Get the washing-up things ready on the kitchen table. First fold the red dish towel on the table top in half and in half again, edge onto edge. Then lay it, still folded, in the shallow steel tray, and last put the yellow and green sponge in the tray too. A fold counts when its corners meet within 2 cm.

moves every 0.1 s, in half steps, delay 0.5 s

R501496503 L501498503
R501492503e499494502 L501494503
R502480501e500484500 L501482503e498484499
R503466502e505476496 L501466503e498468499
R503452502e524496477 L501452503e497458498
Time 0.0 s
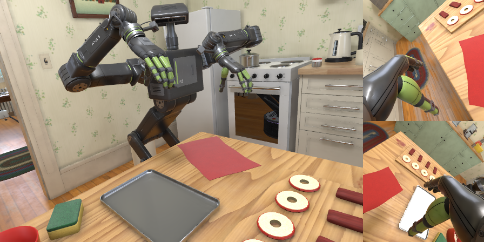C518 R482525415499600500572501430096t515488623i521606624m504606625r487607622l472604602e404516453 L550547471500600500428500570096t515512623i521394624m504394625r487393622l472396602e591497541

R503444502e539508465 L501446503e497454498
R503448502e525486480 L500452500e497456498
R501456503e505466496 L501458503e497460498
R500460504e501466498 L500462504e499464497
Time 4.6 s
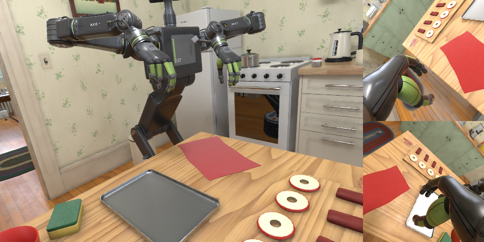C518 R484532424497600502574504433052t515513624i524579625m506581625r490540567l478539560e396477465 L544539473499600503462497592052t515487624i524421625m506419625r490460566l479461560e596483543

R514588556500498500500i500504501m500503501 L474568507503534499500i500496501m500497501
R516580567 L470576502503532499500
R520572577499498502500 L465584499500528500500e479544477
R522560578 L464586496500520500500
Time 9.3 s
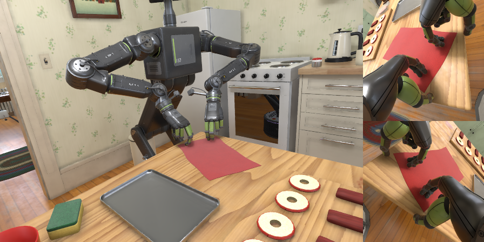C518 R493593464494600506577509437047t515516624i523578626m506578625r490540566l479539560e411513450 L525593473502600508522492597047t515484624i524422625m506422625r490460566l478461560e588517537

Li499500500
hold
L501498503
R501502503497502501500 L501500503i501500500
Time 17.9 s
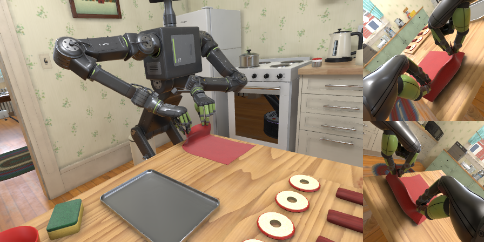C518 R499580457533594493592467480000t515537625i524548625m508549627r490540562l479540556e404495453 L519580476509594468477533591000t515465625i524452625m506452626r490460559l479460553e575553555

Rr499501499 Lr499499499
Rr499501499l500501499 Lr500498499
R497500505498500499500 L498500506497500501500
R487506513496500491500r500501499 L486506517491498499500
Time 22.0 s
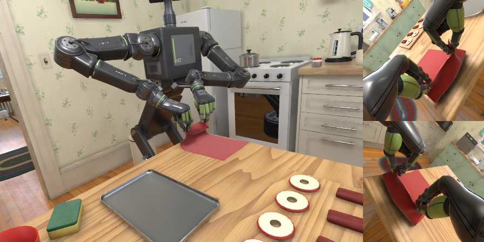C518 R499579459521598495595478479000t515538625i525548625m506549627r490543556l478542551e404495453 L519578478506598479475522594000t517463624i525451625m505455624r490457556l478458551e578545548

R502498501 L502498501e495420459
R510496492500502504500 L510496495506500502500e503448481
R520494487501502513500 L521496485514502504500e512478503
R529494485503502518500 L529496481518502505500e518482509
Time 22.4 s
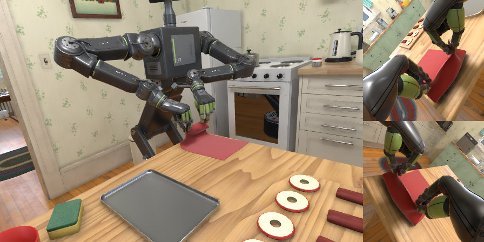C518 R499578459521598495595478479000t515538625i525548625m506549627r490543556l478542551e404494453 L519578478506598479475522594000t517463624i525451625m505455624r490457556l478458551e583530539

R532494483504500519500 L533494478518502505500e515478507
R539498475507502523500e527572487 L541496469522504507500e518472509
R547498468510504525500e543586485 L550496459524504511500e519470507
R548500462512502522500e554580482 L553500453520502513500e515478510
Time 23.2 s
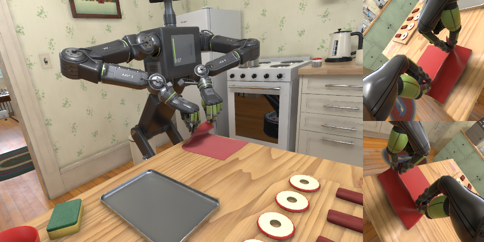C518 R507578453506600498597494477000t515538625i525548625m506549627r490543556l478542551e409507450 L526577472501600495476505597000t517462624i525451625m505455624r490457556l478458551e587510534

R536528466523500524500 L538528467524500525500
R530526472523498524500 L532528473524500525500
R528526475524500525500 L528528475524500525500
R527524477524500525500 L526526478524500525500
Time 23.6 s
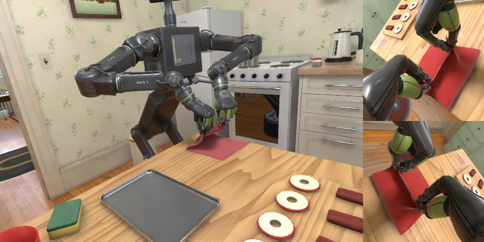C518 R515579446493599508597509476000t515538625i525548625m506549627r490543556l478542551e422522446 L536579464493599508478491597000t517462624i525451625m505455624r490457556l478458551e589507535

R522520481523500524500 L521522482523500524500
R516512486517500518500 L515514488517500518500
R510508492511500512500 L510508492511500512500
R509506494506500509500 L513506491509500508500
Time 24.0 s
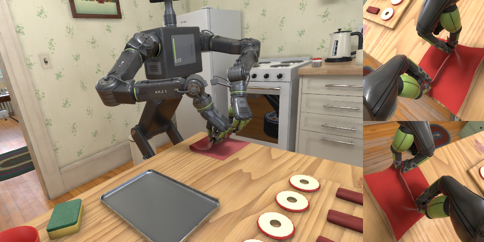C518 R524586437474593527593532481000t515538625i525549625m506549627r490543556l478542551e440531443 L545585455473592527482467593000t517462624i525450625m505455624r490457556l478458551e586512533

R509504494506500509500 L510506495507500507500
R506502494505500508500 L503502502506500506500
hold
R501498503
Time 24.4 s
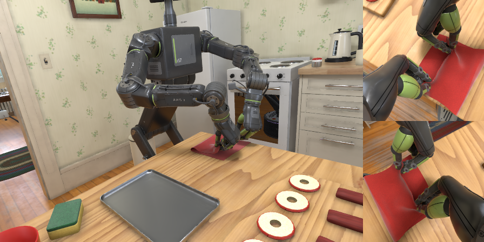C518 R528590433459581542586550488000t515538625i525549625m506549627r490543556l478542551e457533442 L549589451458581542489450586000t517462624i525450625m505455624r490457556l478458551e574519526

hold
hold
hold
hold
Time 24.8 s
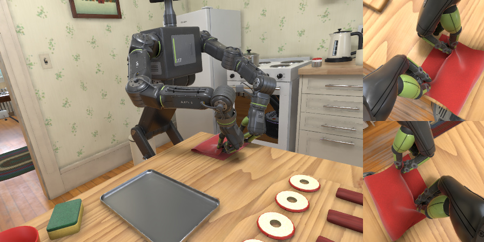C518 R529591432454575547582556491000t515538625i525549625m506549627r490543556l478542551e464533442 L550591450453575547492444582000t517462624i525450625m505455624r490457556l478458551e560520519

R498496503
hold
hold
R500498500501502498500
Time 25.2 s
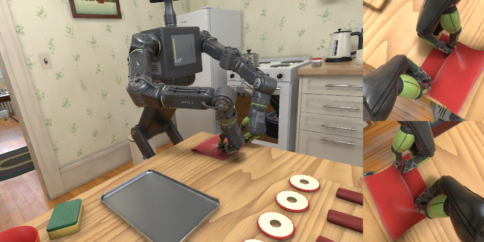C518 R530591432454575547582556491000t515538625i525549625m506549627r490543556l478542551e464533442 L550591450453575547492444582000t517462624i525450625m505455624r490457556l478458551e558519519

R501498498504504498500 L498498506
hold
hold
hold
hold
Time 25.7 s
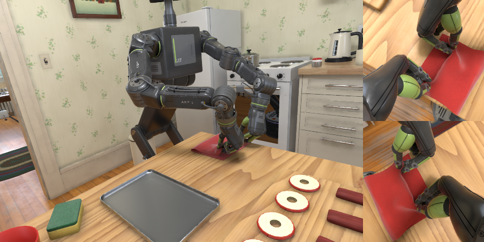C518 R529591432454575547582556491000t515538625i525549625m506549627r490543556l478542551e464533442 L550591450454575547492444582000t517462624i525450625m505455624r490457556l478458551e558519519

R503496499 L503494502496500495500
R505498496 L504494500491500492500
R508498495 L507494500489500491500
R508498495 L509496496489500491500
R507496493 L510496492491500492500
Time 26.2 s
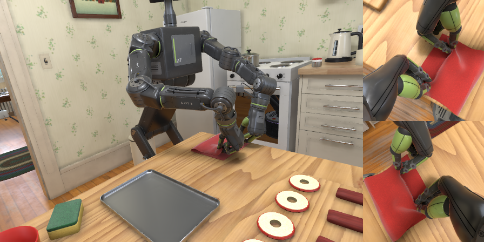C518 R530591432455575549583556490000t515538625i525549625m506549627r490543556l478542551e464533442 L550591450454575547492444582000t517462624i525450625m505455624r490457556l478458551e558519519

R507496493 L509496494493500496500
R505498496 L506496494
R504498498 L506498499
hold
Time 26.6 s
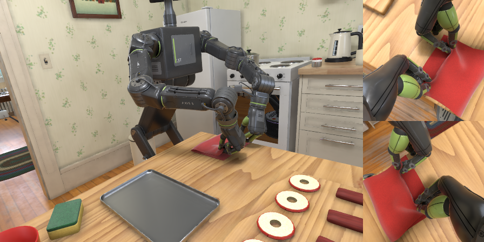C518 R531591431455575549583556490000t515538625i525549625m506549627r490543556l478542551e466533442 L551591449457579543490448585000t517462624i525450625m505455624r490457556l478458551e567520523

hold
L500496504
hold
hold
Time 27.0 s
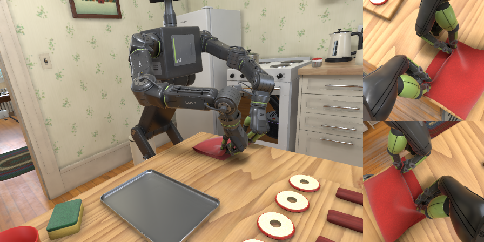C518 R532591429455575549583556490000t515538625i525549625m506549627r490543556l478542551e469532442 L553591446460583539488453587000t517462624i525450625m505455624r490457556l478458551e567519523

hold
hold
hold
L498496506
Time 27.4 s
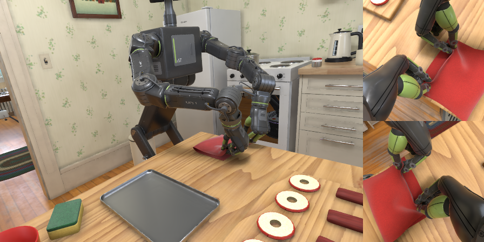C518 R533591428455575549583556490000t515538625i525549625m506549627r490543556l478542551e469532442 L554591446460583539488453587000t517462624i525450625m505455624r490457556l478458551e566519522

hold
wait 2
R501494503t501514494i497495498m499494495 L500492504t499490496i497505498m501502499r499500501l500500501
R501492503498500499500t500500498i500508501m500507498r500498503l501499503 L500490504t498503499i500492501m502488501r500501502l501501503
R502492501498500496500t500483500i500523502m500523500r500499505l501497505 L502490504496500495500t498517500i502479501m501476501r500501505l501502507
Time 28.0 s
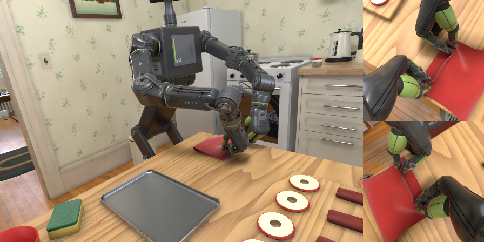C518 R533591428455575549583556490000t515538625i525549625m506549627r490543556l478542551e469532442 L554591446460583539488453587000t517462624i525450625m505455624r490457556l478458551e566519522

R501492498494500494500t500478500i500524501m500526500r500498506l500498504 L504490500493500493500t498522500i500476500m500473501r500502505l500502504
R506490494486500489500t500480500i499518499m500520500l500499503 L507490497486500489500i500481499m500479500l500501502
R510490492479500482500i499510498r500500502 L507490493480500483500i498490499m500489500r500500502l500500502
R513490487473500478500t500497500r500500502l500500502 L512492489475500479500t500503500r500500502
R515488484473500476500i500502500r500500502 L515490484472500477500r500500502e528508523
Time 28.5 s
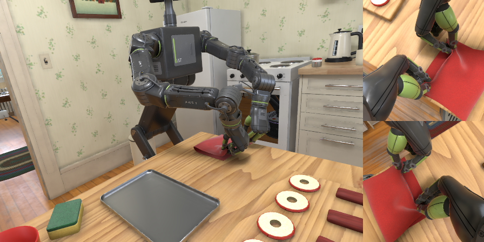C518 R533591428455575549583555490000t515538625i524549625m506550626r490543556l478542551e469532442 L554590446460583539488453587000t517462624i524449626m506454624r490457556l478458551e567519522

R519486481473500476500r500500502l500500502 L518488483472500477500r500500502l500500502e521516518
R519484481475500477500r500500502 L519486481473500478500r500500502e515514517
R518470483475502477500 L518470483475500479500l501500501e517500514
R509456487473500478500 L514456490479500482500r500501501e523482512
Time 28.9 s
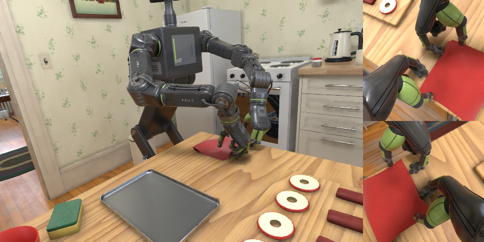C518 R534590426462583541587547485045t515517624i524575626m506577626r490540563l479539557e464532442 L555589444468590531484462591045t515483624i525424625m506423625r490459562l478461557e574518526

R493450493479494482500 L508448510486500484500r500501501e529474514
R479456499485488486500 L500450533493500488500
R477472502492478490500 L477462559497500493500
R483486504496468495500 L454476575499502494500
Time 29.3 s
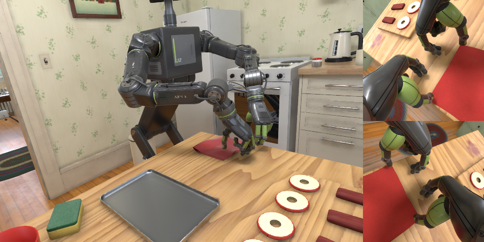C518 R539588421478595523594527478047t515516625i524578626m506578626r490541565l478539559e457533442 L560587439484598512480485597047t515484624i524422625m506422625r490459565l478461559e580519531

R487496506498464499500e498490496 L442488584e527496529
R488498507498464499500e500490496 L437492583501500498500e519500522
R490498508498464499500 L433494583501500498500e513506518
R490500508498464499500 L431498582e504512509
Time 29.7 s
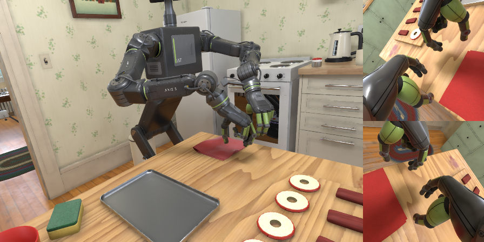C518 R538579418491599507597511479047t515516625i524577626m506578626r490540566l478539559e447530441 L562578440496600501479498598047t515484624i524422625m506422625r490460566l479461560e587515535

R490500508498464499500 L429502578504500498500e496514500
R490500508498466499500 L423508572506498499500e483518486
R490502508500466500500 L420516563507498500500e470524476
R490502508500464500500 L421520554507496500500e463530472
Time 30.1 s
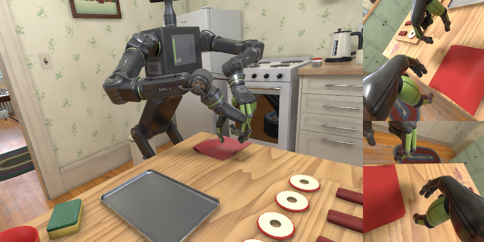C518 R535578419492600503600508504047t515516625i524577626m506578626r490540566l478539559e445528440 L551574456499600500479500598047t515484624i524422625m506422625r490460566l479461560e594514542

R492502509498464499500 L430520543506496502500e462528471
R492502509497464501500 L440518535506496502500
R492502509497464501500 L451514528506498502500
R492502509498464499500 L462510523506498502500
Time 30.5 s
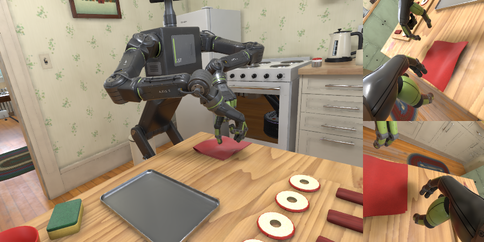C518 R533578420492600500595507530047t515516625i524577626m506578626r490540566l478539559e447528440 L536574473500600501479499598047t515484624i524422625m506422625r490460566l479461560e593517542

R492502509500466500500 L479504515
R490502508499466502500
R490502508497464501500
R492502509498464499500
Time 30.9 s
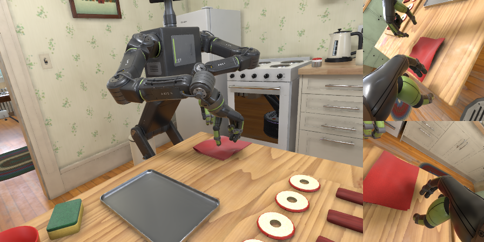C518 R531579421493600497584507554047t515516625i524577626m506578626r490540566l478539559e450528440 L521579482499600505476495597047t515484624i524422625m506422625r490460566l479461560e585523537

R490502508500464500500
R490502508500464500500
R492502509498466499500
R493502507498468499500
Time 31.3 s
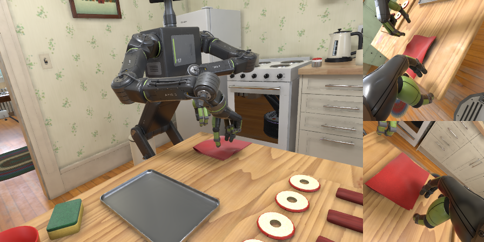C518 R529580422494600495567508574047t515516625i524577626m506578626r490540566l478539559e454529439 L515580485498600508475492596047t515484624i524422625m506422625r490460566l479461560e582525535

R494500506500480500500
R498498503499492502500
hold
hold
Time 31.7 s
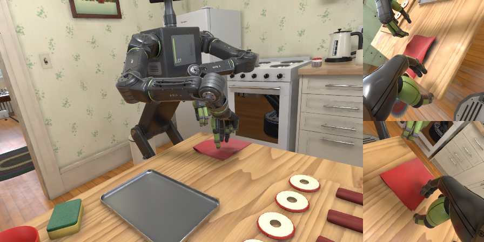C518 R528581423496600493548508588047t515516625i524577626m506578626r490540566l478539559e458528439 L515580485498600508475492596047t515484624i524422625m506422625r490460566l479461560e582525535

hold
hold
L499500502
hold
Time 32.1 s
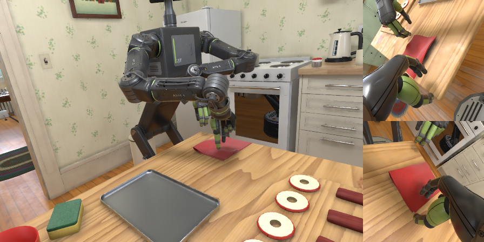C518 R527582424498600492530508595047t515516625i524577626m506578626r490540566l478539559e460528439 L516580485498600508475492596047t515484624i524422625m506422625r490460566l479461560e582525535

L499500502
hold
hold
L501498503
R500508500500498500500
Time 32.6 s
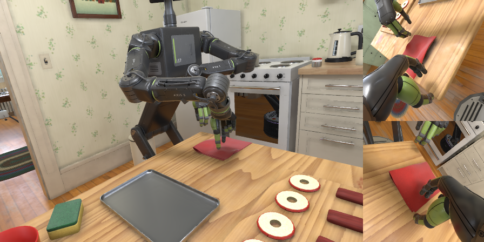C518 R527582424498600492530508595047t515516625i524577626m506578626r490540566l478539559e460528439 L515581485498600508475492596047t515484624i524422625m506422625r490460566l479461560e582525535

R499524497500494500500
R500534496500492500500
R500534496500492500500
R502528497500492500500
R501522498
R500518500
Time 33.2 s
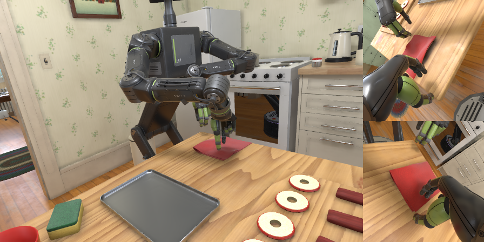C518 R527583424498600492529508595047t515516625i524577626m506578626r490540566l478539559e460528439 L515581485498600508475492596047t515484624i524422625m506422625r490460566l479461560e582526535

R498516503
R495510504500504500500
R487502506500510500500
R473500509500518500500
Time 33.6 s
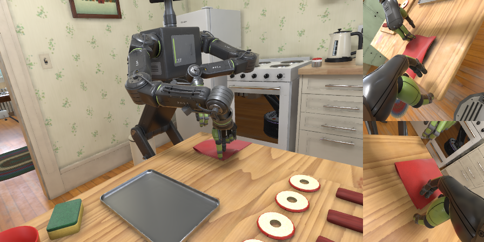C518 R527591422498600493524507597047t515516625i524577626m506578626r490540566l478539559e464530441 L515581485498600508475492596047t515484624i524422625m506422625r490460566l479461560e582526535

R461500513500526500500i500501500e432498499
R454500516500532500500
R452500519499534502500
R454500523500534500500i500501500
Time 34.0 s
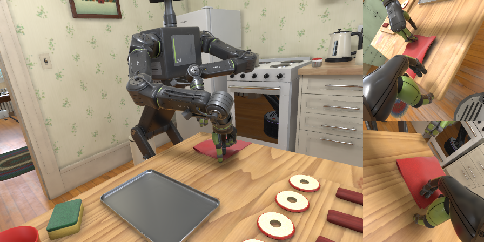C518 R526594422498600493525507597046t515516625i524577625m506578625r490540566l478539559e465532441 L515581485498600508475492596047t515484624i524422625m506422625r490460566l479461560e582525535

R458500525500534500500
R459500526500534500500
R460500529502534501500
R462500530502534501500i501502500
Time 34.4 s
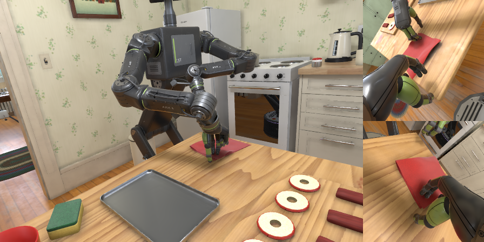C518 R518594425497600493544507590046t515516625i524577625m506578625r490540566l478539559e452532441 L515581485498600508475492596047t515484624i524422625m506422625r490460566l479461560e582525535

R462500533499534502500
R464500534499534502500
R467500536502534501500
R469502537502534501500m500499500
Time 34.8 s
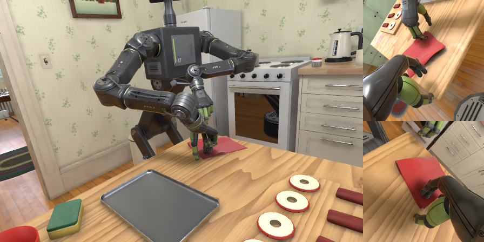C518 R510594430496600494565507576047t515516625i523577625m506578625r490540566l478539559e436530444 L515581485498600508475492596047t515484624i524422625m506422625r490460566l479461560e582525535

R470502540500534500500
R473502542500534500500
R475502543502534501500
R476502544501532503500i500501501
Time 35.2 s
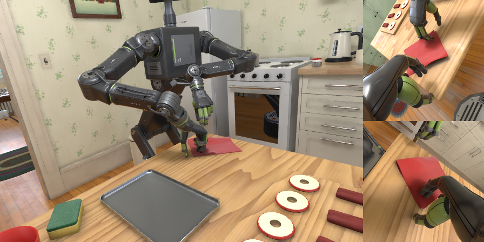C518 R503594435494600495580508560047t515516625i524578625m506578625r490540566l478539559e422524447 L515581485498600508475492596047t515484624i524422625m506422625r490460566l479461560e582525535

R477502547501532503500
R480502549502534501500
R483502549502534501500
R485502550501534503500
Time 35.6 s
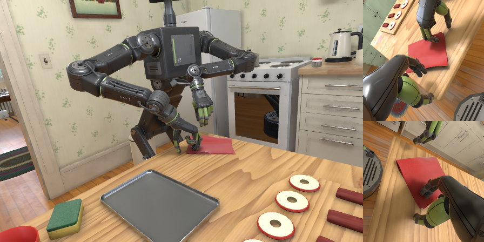C518 R497594444494600497593507535047t515516625i524578625m506578625r490540566l478539559e412515449 L515581485498600508475492596047t515484624i524422625m506422625r490460566l479461560e582525535

R488502552501534503500i501500500
R491504551502534501500
R494504551502534501500
R496502540501526503500
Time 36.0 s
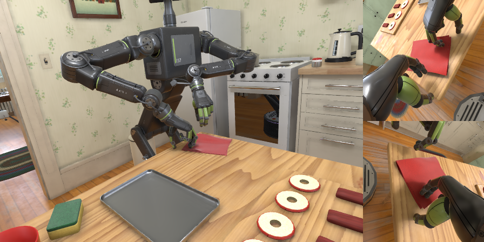C518 R493593453493600499599507512047t515516625i523578626m506578625r490540566l478539559e408507451 L515581485498600508475492596047t515484624i524422625m506422625r490460566l479461560e582525535

R498502522
Ri500501500
hold
Ri501502500m500501501
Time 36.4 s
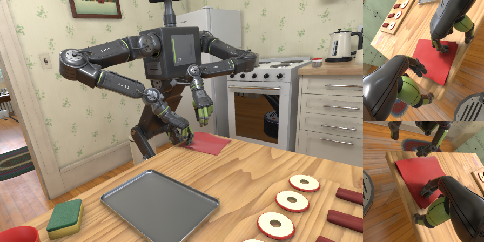C518 R491593461493600501599507490046t515516625i524577626m506577625r490540566l478539559e406505452 L515581485498600508475492596047t515484624i524422625m506422625r490460566l479461560e582525535

L494508506
R498504503502502501500 L485526512e485536509
R498506503m500501500 L480536516e478558519
Ri500502500 L480536516e479560522
R498506503501500503500 L484532514e481548519
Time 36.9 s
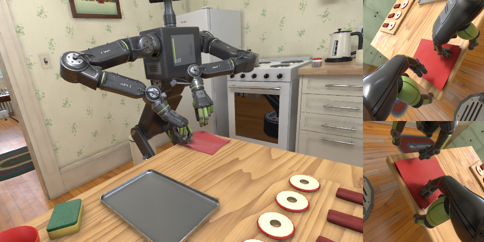C518 R491593466493600502597507479046t515516625i523577625m506577625r490540566l478539559e406507453 L515581485498600508475492596047t515484624i524422625m506422625r490460566l479461560e582525535

L489526510
Rm501501501 L497522505
L499518502499500502500
R495506504498500496500 L501514503493500500500
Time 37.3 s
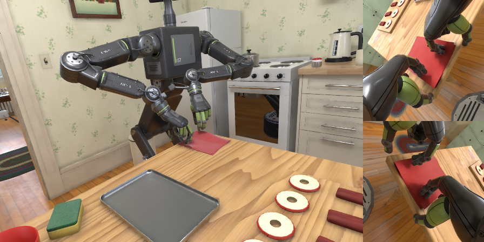C518 R491593466493600502597507478046t515516625i524577625m506577625r490540566l478539559e406507453 L512586487498600508475492596047t515484624i524422625m506422625r490460566l479461560e579532537

R491510506495502485500 L499512509483500496500
R487512509495502478500 L497512512477500492500
R484514511496500476500 L494514513475500491500
R482514513496500476500 L494514513475500494500
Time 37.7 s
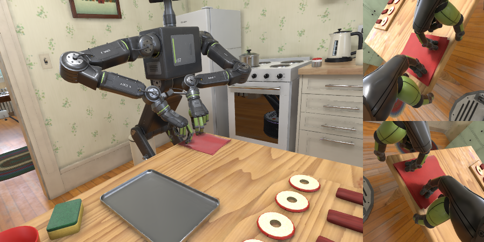C518 R491593466493600502597507478047t515516625i524578625m506578625r490540566l478539559e406507453 L510592489498600508475492596047t515484624i524422625m506422625r490460566l479461560e576539540

R481514514497500479500 L493512515477500495500
R483514515496500476500i500499500 L493512515478500493500i501500500
R481514514495500475500i500498500m500497501 L491514513475500494500i501501500e484536528
R483514515496500473500m500496500 L492514512472500492500i501502500m500501501e483550546
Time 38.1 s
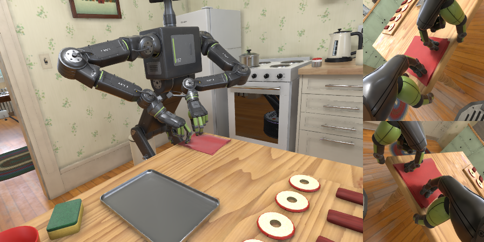C518 R490594467506600498597493478048t515516625i524579625m507579625r490540566l478539559e405504453 L510594489502600494475507597047t515484624i523422625m506422625r490460566l479461560e576542542

R484516514496500469500i500497500m500494500 L494516513469500492500m500502501e479556555
R487516513495500466500m500493500 L495516511466500490500e477554561
R488516511494500465500i500497500m500493499 L495516508464502489500i500502500m500503500e476550563
R492514509493498470500i500497500 L496514507468502491500e478540557
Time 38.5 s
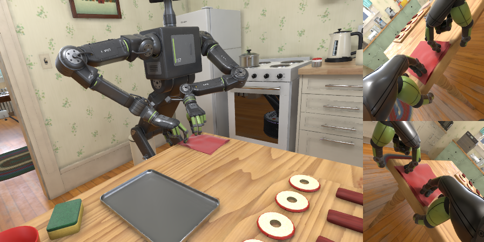C518 R487596469525597493594474479050t515516625i524580625m507582626r490540566l478539559e404502454 L508595490506597475475526593049t515484624i524421625m506421625r490460566l479461560e574546545

R496506507496498483500i499497500m500494499 L498504506i500503500m500504499e486526541
R501498503500500496500m499494499 L502496504496500500500e495512523
Li499503500
Ri500498500 Li499501500m500499500
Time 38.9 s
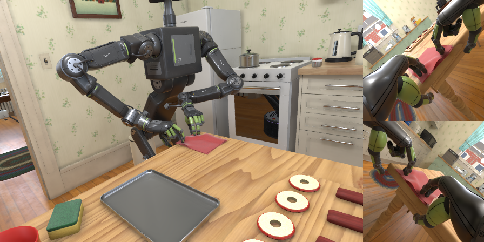C518 R485598471548587489585451480049t515516625i524579625m507580626r490540566l478539559e401508457 L507597491513587452478549584049t515484624i524421625m506420626r490460566l479461560e570556555

Rm500497499 Li500499500
hold
Ri500500499m500498499
Li500499500
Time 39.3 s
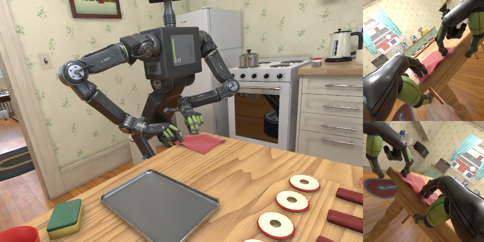C518 R485598472558581487579441482046t515516625i523577626m506576625r490540566l478539559e400513460 L507598492515581443480559578046t515484624i524424625m506424625r490460566l479461560e567562564

Ri500501500m500499500 L503498499
L504498498
Rm501500500
Ri500501500
L502500501
Rt500503500i500498500m500497500 Lt500498500i500503500m500502500
R504496500t500505500i500495500m500495500 L502498501t500495500i500505500m500505500
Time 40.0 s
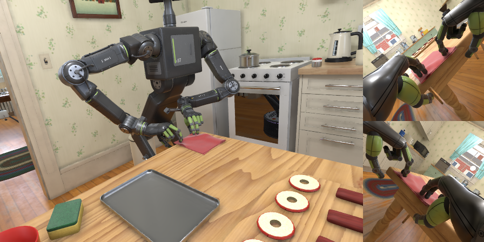C518 R485598471557581487579441482045t515516625i523576625m506576625r490540566l478539559e400513460 L507598492515581443480559578047t515484624i524423625m506423625r490460566l479461560e567562564

R507494500500498500500t500505500 L501496498i500505500e495506508
R507492500t500505500i500495500m500495500 L502494497t500496500i500505500m500505500e493508515
R507492500t500505500i500495500m500496500 L502494497t500496500i500506500m500505500e493508515
R507494500t500504500i500496500m500496500 L503494495i500506500m500505500e496504507
R508494498t500505500i500495500m500496500 L503496495t500497500i500506500m500505500
R508494498t500505500i500496500m500496500 L503494495t500496500i500506500m500505500
